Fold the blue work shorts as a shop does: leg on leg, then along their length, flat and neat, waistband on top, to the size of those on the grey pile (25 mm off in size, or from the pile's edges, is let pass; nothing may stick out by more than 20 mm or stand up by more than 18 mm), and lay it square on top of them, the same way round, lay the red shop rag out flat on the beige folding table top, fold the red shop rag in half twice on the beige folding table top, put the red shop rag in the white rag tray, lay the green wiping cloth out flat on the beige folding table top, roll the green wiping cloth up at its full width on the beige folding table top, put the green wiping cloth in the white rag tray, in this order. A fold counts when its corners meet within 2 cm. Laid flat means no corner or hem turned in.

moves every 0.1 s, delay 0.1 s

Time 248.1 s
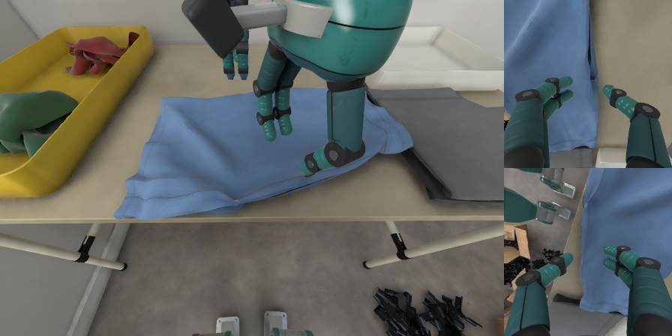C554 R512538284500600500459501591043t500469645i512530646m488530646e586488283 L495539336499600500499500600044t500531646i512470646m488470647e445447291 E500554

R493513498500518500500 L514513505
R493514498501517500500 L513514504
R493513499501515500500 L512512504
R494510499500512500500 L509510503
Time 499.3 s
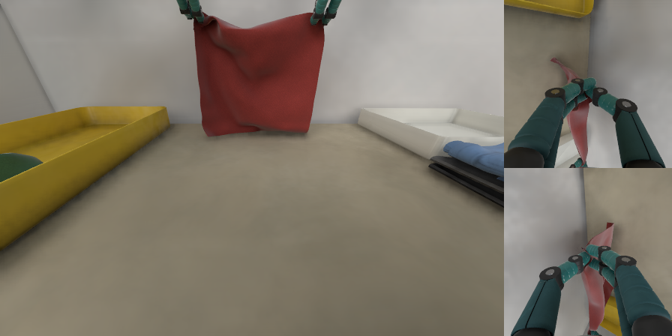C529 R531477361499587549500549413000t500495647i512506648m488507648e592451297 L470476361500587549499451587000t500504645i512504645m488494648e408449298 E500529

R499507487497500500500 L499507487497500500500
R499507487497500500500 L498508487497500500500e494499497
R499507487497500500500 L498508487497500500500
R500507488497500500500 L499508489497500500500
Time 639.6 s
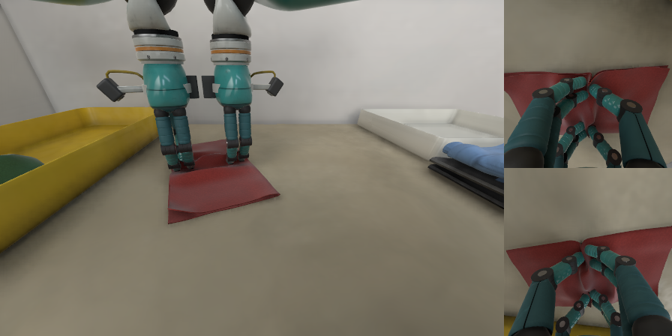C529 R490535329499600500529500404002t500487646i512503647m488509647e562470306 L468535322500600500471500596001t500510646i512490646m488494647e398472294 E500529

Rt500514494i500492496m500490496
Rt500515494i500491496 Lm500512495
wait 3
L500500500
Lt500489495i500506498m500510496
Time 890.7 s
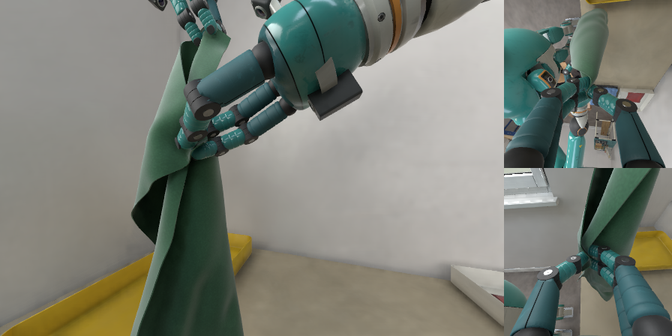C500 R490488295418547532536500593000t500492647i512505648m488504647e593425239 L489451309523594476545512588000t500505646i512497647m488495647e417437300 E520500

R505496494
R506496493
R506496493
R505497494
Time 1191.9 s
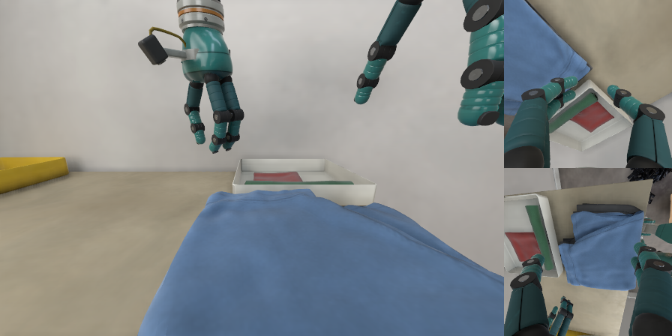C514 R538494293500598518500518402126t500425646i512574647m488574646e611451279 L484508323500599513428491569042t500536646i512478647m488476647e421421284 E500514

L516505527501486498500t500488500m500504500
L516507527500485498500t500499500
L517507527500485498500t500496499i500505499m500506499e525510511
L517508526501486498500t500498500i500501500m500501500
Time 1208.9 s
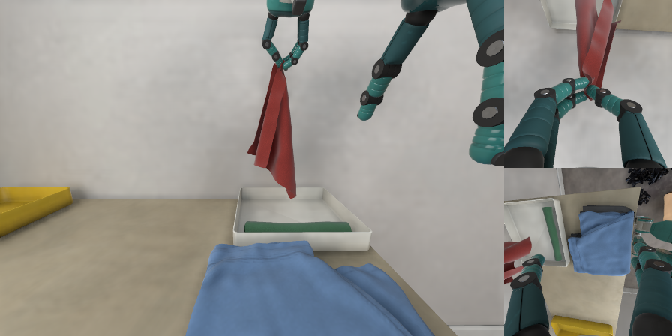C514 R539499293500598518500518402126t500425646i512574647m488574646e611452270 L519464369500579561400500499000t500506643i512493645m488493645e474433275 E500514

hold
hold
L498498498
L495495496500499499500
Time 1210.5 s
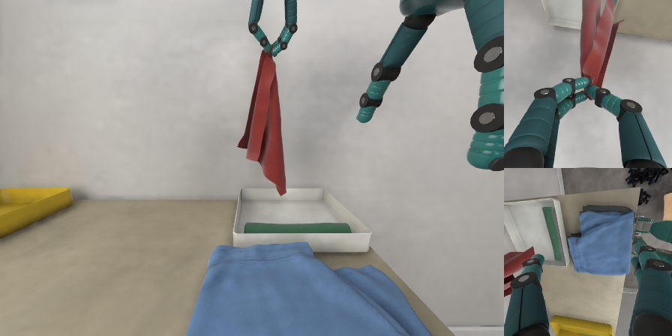C514 R538504293500598518500518402126t500425646i512574647m488574646e610456269 L511463365501579561400506494000t500506643i512493645m488493645e462426272 E500514

hold
B500501500
B498503500
L500499500501500500500 B496507500
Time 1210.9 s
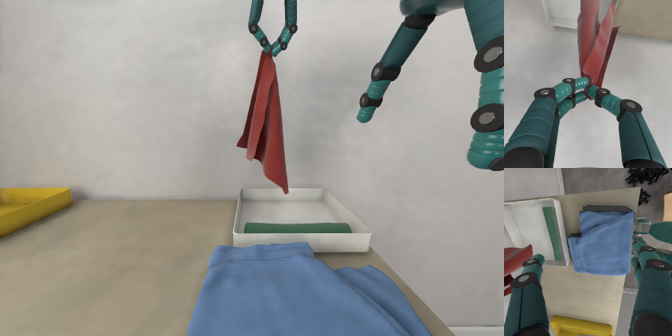C515 R538504293500598518500518402126t500425646i512574647m488574646e610456269 L511463365501579561400506494000t500506643i512493645m488493645e462426272 E500514

L499499499 B495510500
B494514500
B492517500
B490520500
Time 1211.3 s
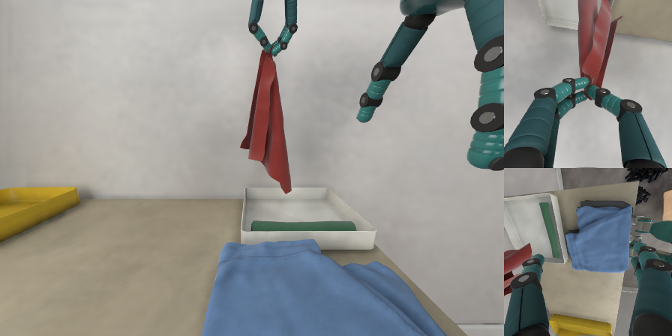C514 R537500293500598518499518402126t500425646i512574647m488574646e610452268 L510459364501579562400506494000t500506643i512493645m488493645e462422272 E500514

B488523500
B487526500
B486529499
B485531499
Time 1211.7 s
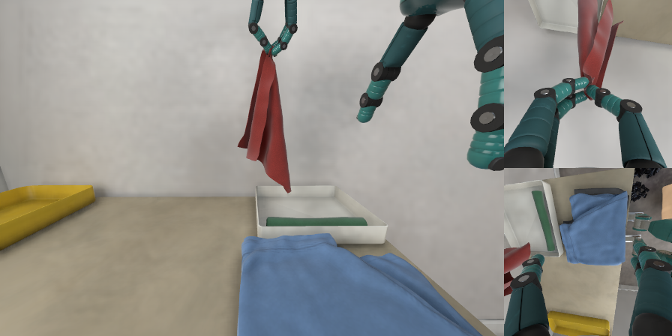C514 R536505292500598518499518402126t500425646i512574647m488574646e610457268 L509463363501579562400506494000t500506643i512493645m488493645e462427271 E500514

B484532500
B483534500
B482536500
B482537500
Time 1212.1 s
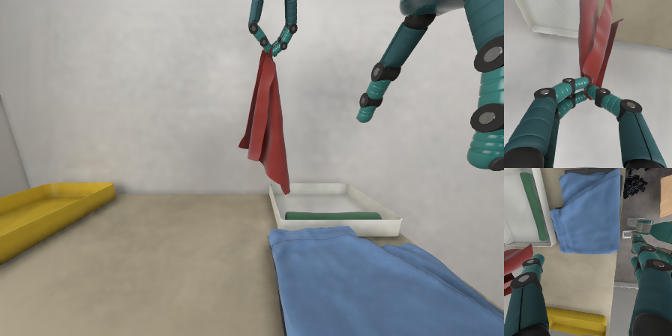C515 R535501290500598518500518402126t500425646i512574647m488574646e609453266 L508460361501579562400506494000t500506643i512493645m488493645e461423269 E500514

B481537500
B481538499
B481538499
B481538500
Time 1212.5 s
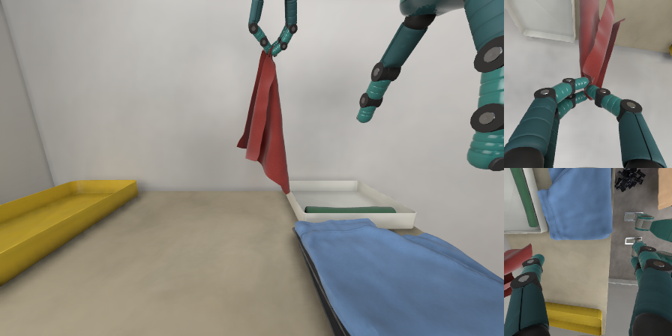C515 R537495290500598518499518402126t500425646i512574647m488574646e611447266 L510454362501579562400506495000t500506643i512493645m488493645e463417271 E500514

B482538500
B482537500
B482535500
B483533500
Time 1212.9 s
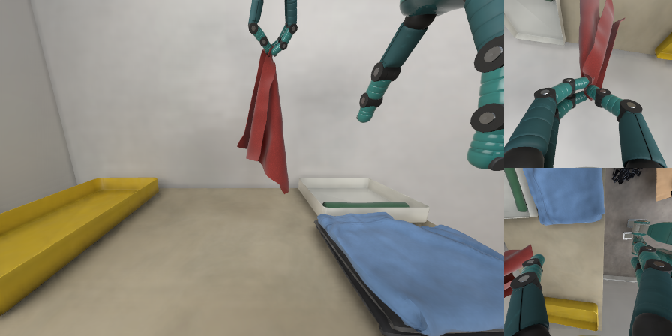C514 R536500293500598518499518402126t500425646i512574647m488574646e610452269 L508458365501579562400506494000t500506643i512493645m488493645e462422273 E500514

B484532499
B485530499
B487528500
B488525500
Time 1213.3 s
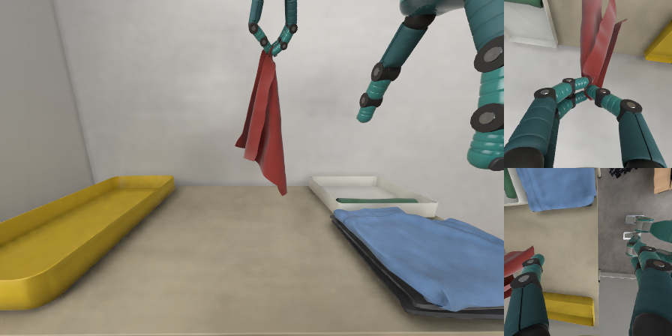C515 R539502296500598518500518402126t500425646i512574647m488574646e613455272 L511461367501579562400506494000t500506643i512493645m488493645e465424275 E500514

B489522500
B490519500
B492516500
B494513500
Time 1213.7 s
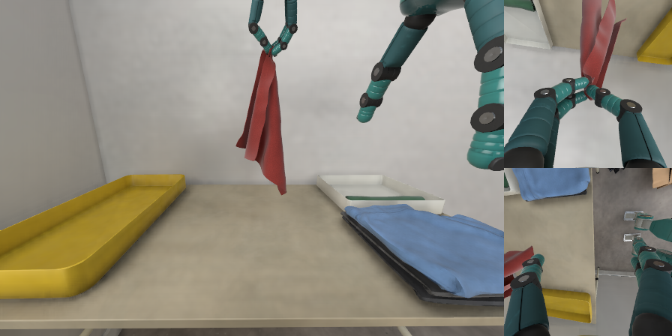C514 R538499295500598518500518402126t500425646i512574647m488574646e611452271 L510458366500579562400506493000t500506643i512493645m488493645e463421274 E500514

B495510500
B497506500
hold
hold
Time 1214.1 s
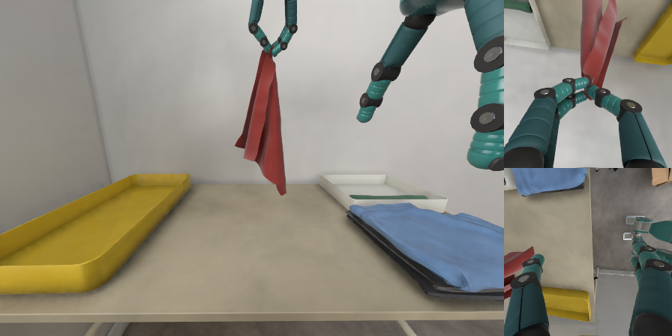C514 R537499294500598518501518402126t500425646i512574647m488574646e610451271 L509458365500578562400506493000t500506643i512493645m488493645e462421272 E500514

hold
hold
hold
hold
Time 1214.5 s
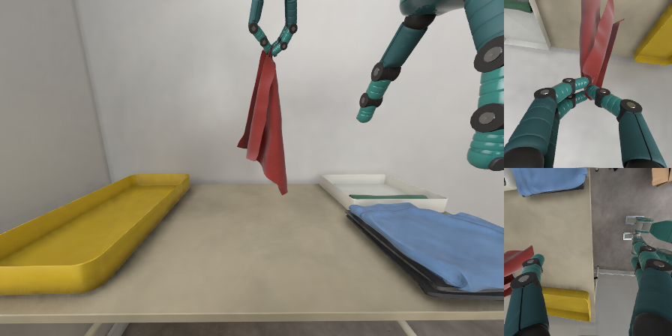C514 R537499295500598518501518402126t500425646i512574647m488574646e609451271 L509458366500579562400506493000t500506643i512493645m488493645e461421272 E500514

hold
hold
hold
hold
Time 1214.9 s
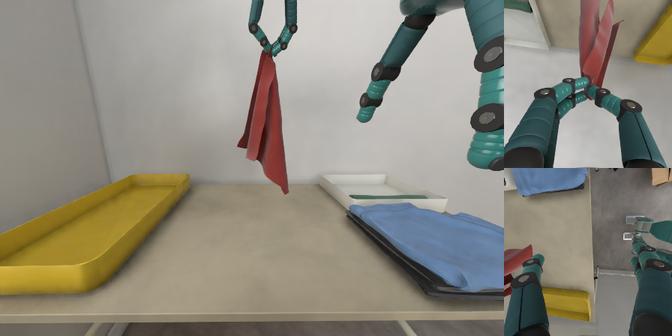C514 R537499295500598518501518402126t500425646i512574647m488574646e610451271 L509458366500579562400506493000t500506643i512493645m488493645e461421272 E500514

hold
hold
R502501502501501503500t500506500i500494500m500494500 L498500500500498499500
R504503504501502505500t500512500i500488500m500488500 L495500500499496497500
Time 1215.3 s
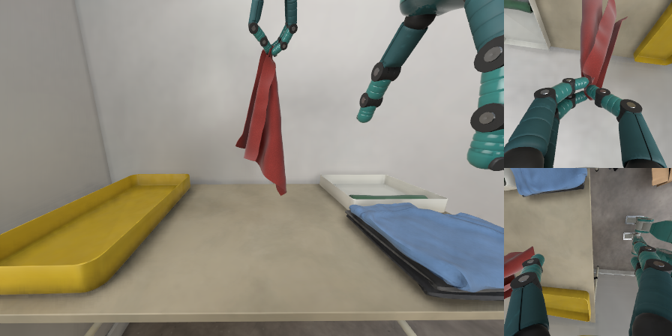C514 R537499295499598518500518402126t500425646i512574647m488573646e610451271 L509458366500579562400506492000t500506643i512493645m488493645e461421272 E500514

R506504506501502508500t500512500m500488500 L493499500498495495500
R506505509502503510500t500510500i500490500m500489500 L491500500498494494500
R506506510502504511500t500507500i500489500m500489500 L491500500498493494500
R504506510502503511500t500506500i500489500m500488500 L491500500498493494500
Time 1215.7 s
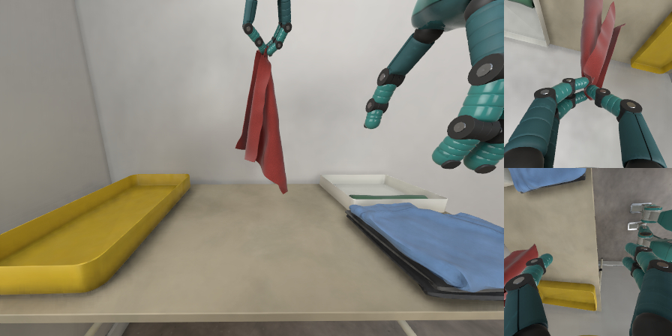C514 R539501298488597520494520402104t500439646i512561647m488559647e616454265 L506458365501580560402513484000t500506643i512493645m488493645e459421273 E500514

R504506511502503511500t500505500i500490500m500488500 L491500500498493494500
R503506511502504511500t500506500i500490500m500488500 L491501499498493495500
R503505511502504511500t500507500i500489500m500488500 L491501499498492495500
R503505511502503511500t500508500i500489500m500488500 L491500500498492494500
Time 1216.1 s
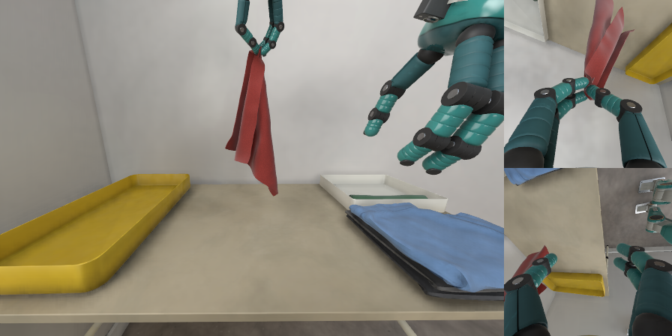C514 R540504303473593524485521403084t500445646i512548647m488545647e623458258 L502459365501582558406521473000t500506643i512493645m488493645e456420273 E500514

R502505511502503511500t500509500i500489500m500488500 L492500499498493494500
R501505512502504511500t500509500i500488500m500488500 L493501499498493494500
R501505513502504511500t500509500i500488500m500495500 L492500500498493494500
R502505513502503511500t500508500i500495500m500495500 L492500500497493494500
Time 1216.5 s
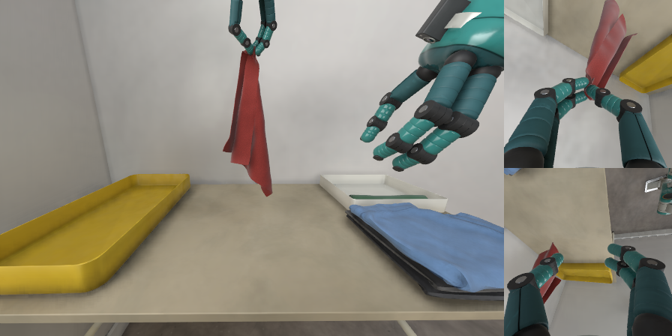C514 R541506308459587528476520405060t500455646i512535647m488532647e627461253 L498459365503583556412529461000t500506643i512493645m488493645e452419273 E500514

R501505513502503511500t500511500i500495500 L492500500498493494500
R501505513503504510500t500512500 L492500500498493494500
R500505514503504510500t500503499i500495499m500497499 L492499499498493495500e497497499
R498506514502503511500t500503500i500499500m500499500 L493499499498493495500
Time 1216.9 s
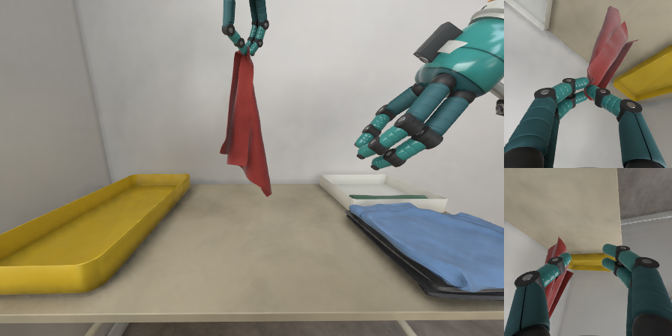C514 R541508314448578534468519407044t500468646i512529647m488529647e630463249 L494459365504585553420535451000t500506643i512493645m488493645e449419273 E500514

R495506514502503511500t500503500 L494499499498492495500
R493506515502504511500t500504500i500501500 L493501499497492495500
R491505516502504511500 L493501500497492495500
R489505516502503511500e497510506 L493500500497492495500
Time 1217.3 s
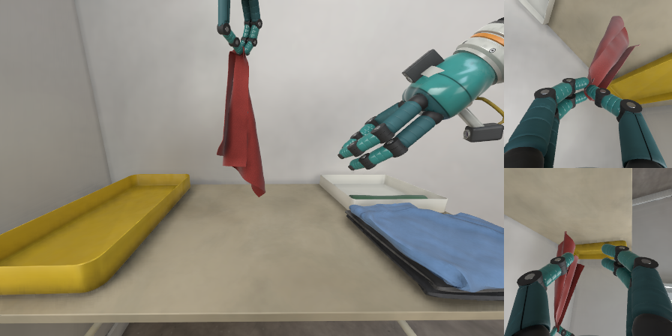C514 R538510321437567539460515409040t500470646i512528647m488528647e630468248 L491459364505586551429539441000t500506643i512493645m488493645e448418273 E500514

R487505516502503511500 L494500500498493496500
R485503517502504511500 L495499500498493496500
R484505517502504511500 L495501499497492495500
R483504517503504511500 L495500499498492495500
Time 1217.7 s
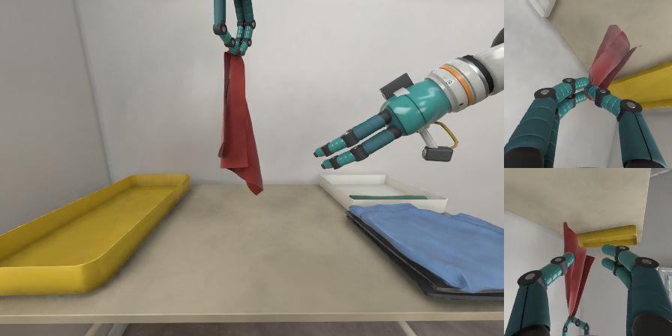C514 R532512329429555544454510412040t500471646i512528647m488528647e628474252 L489459364505588548439541432000t500506643i512493645m488493645e447419274 E500514

R481504517502504511500 L494499500498493495500
R480504518502503511500 L494499500497493495500
R479505519502503511500 L494500500497492495500
R479505519502504510500 L495501499498492496500
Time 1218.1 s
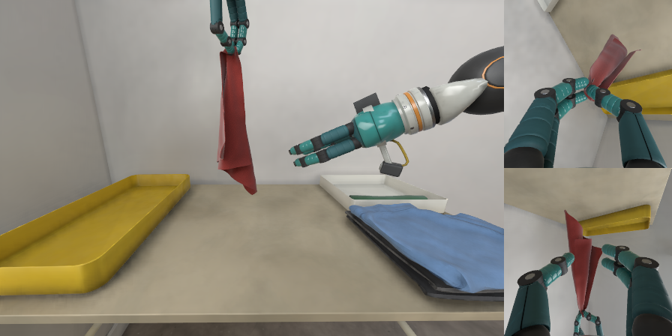C514 R523514337423541549448504415040t500471646i512528647m488528647e624483258 L487459364507589545451543424000t500506643i512493645m488493645e445420274 E500514

R482503515502503508500 L496500498498494496500
R487502511502502506500 L497500498499496497500
R494501506501502504500
L500500500500499500500
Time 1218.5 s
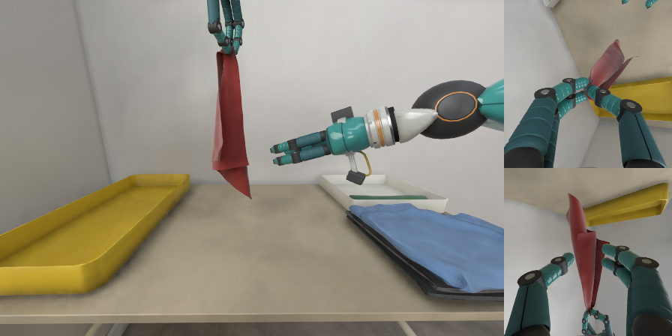C514 R515515343421531553445500417040t500471646i512528647m488528647e618491263 L485459363508589544460543419000t500506643i512493645m488493645e444419274 E500514

R500500500
R500500500 L500500500
hold
hold
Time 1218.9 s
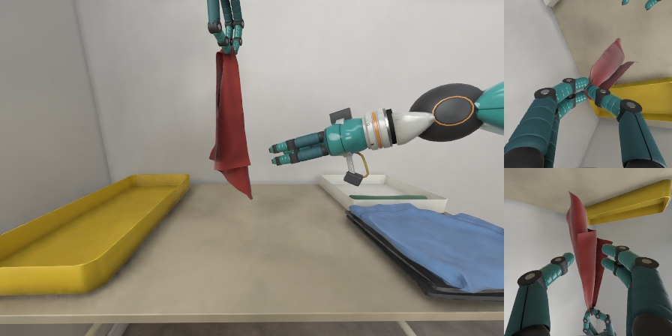C514 R515515343421530553444500417040t500471646i512528647m488528647e618492263 L485459363507590544461543419000t500506643i512493645m488493645e444419274 E500514

hold
hold
hold
hold
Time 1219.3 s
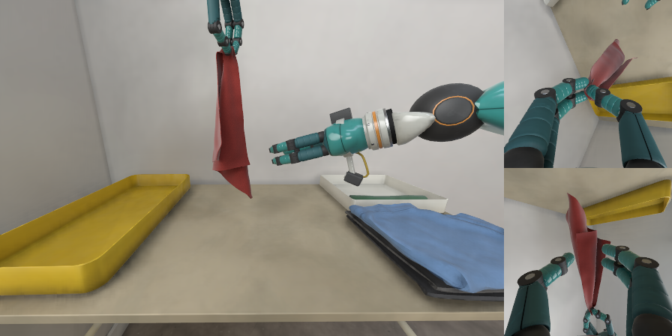C514 R515515343421530554444500417040t500471646i512528647m488528647e618492263 L485459363507590544461543419000t500506643i512493645m488493645e444419274 E500514

hold
hold
hold
hold
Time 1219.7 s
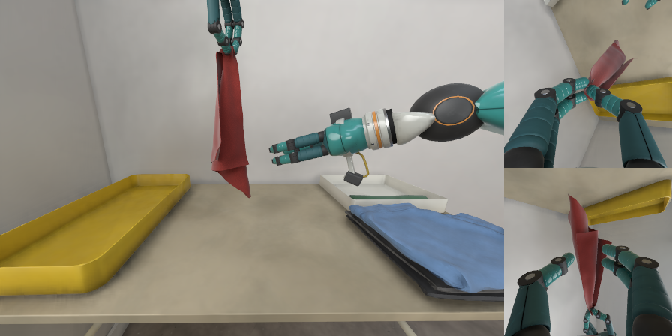C514 R515515343421530554444500417040t500471646i512528647m488528647e618492263 L485459363507590544461543419000t500506643i512493645m488493645e444419274 E500514

hold
hold
hold
hold
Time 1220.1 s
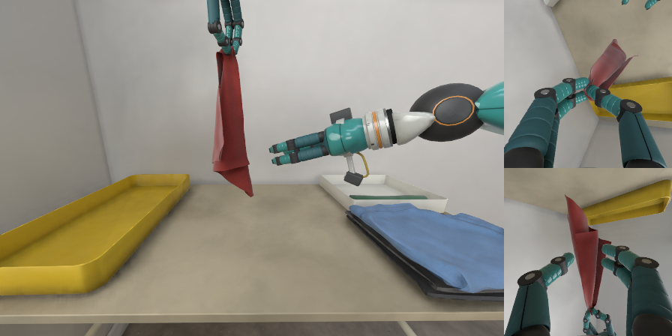C514 R515515343421530554444500417040t500471646i512528647m488528647e618492263 L485459363507590544461543419000t500506643i512493645m488493645e444419274 E500514

hold
hold
hold
hold
R500500500500499500500t500502500i500499500m500499500
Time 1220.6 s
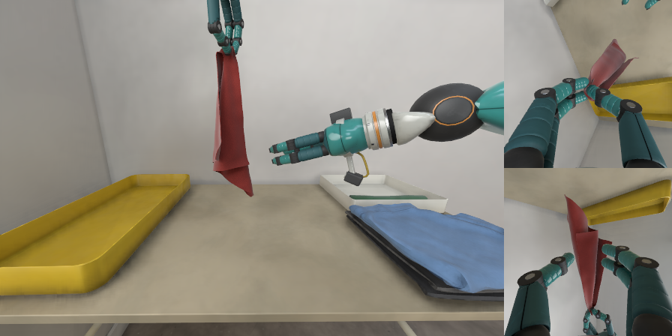C514 R515515343421530554444500417040t500471646i512528647m488528647e618492263 L485459363507590544461543419000t500506643i512493645m488493645e444419274 E500514

R499500501500498500500t500506500i500495500m500495500 L500500499500502500500
R498501503500496499500e498494506 L499500498500504500500e497497498
R496502504500494499500t500506500i500495500m500495500 L499500497500506500500
R495501505500493500500t500505500i500495500m500495500e492508506 L500500496500508500500
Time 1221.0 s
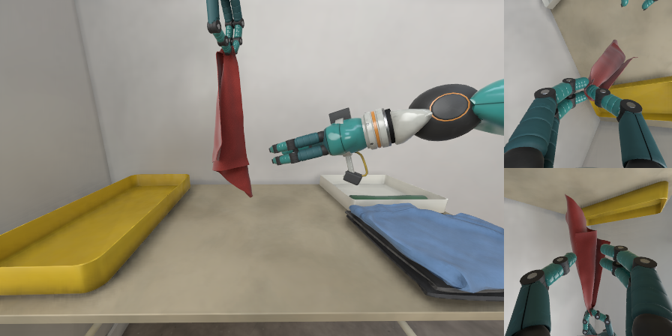C514 R515515343419531551447500415033t500475646i512525647m488525647e617490264 L485459363508590544458543420000t500506643i512493645m488493645e443419273 E500514

R494500505500492500500t500503499i500498499m500498499 L500498496500509500500
R494500505500491500500t500506498i500495499m500495499 L500500496500509500500
R495503504500491500500t500502500i500499500m500499500 L499501497500508500500
R495501505500492500500t500505498i500496499m500496499 L499499497500508500500
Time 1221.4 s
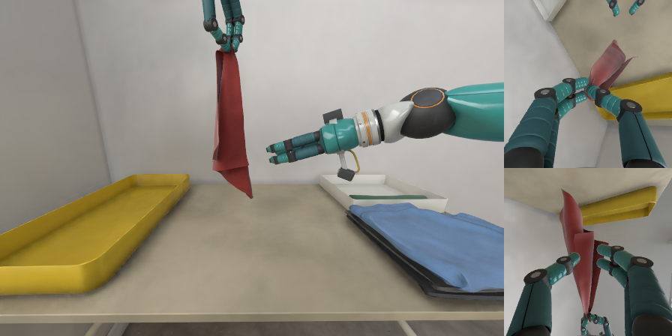C514 R512515345414531541457500410023t500480645i512521646m488520646e613496266 L485459361514590542448543426000t500506643i512493645m488493645e439418273 E500514

R495501505500492500500t500498501i500499501m500500501 L499499496500508500500
R495501505500492500500 L499500496500508500500
R494502506500492500500 L500500496499509500500
R494501506500491500500 L500500496499509500500
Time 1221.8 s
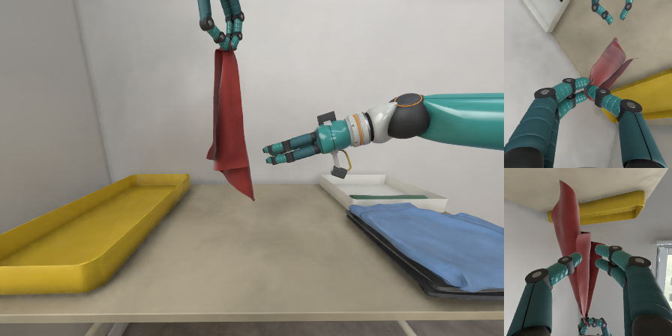C514 R510516347410531529469500405020t500481645i512519647m488519647e607501269 L485459359519589541439543433000t500506643i512493645m488493645e435418273 E500514

R494502505500491500500 L500501496500508500500
R494501505500492500500 L500500495500508500500
R494501505500492500500 L499500496500508500500
R495502505500492500500e483495512 L500500496500508499500e495500499
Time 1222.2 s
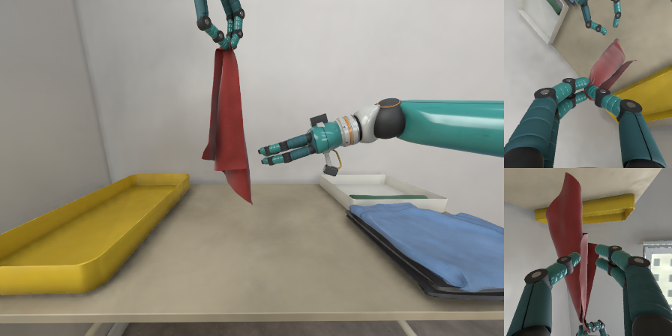C514 R507517349406531517482500402022t500480645i512519647m488519647e599503274 L485459357524590537431543441000t500506643i512493645m488493645e432419273 E500514

R496502504500494500500 L500501497500507500500
R497501502500495500500 L499500498500505500500
R498501501
L500500499500501500500
